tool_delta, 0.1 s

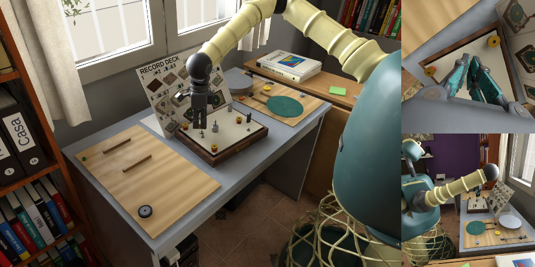R -9 626 877, -1 100 0, 6 0 100, 7. Base. Camera 734, -1 61 79, 100 1 0

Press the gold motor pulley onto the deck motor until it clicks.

R494516511499499500493 B500500500
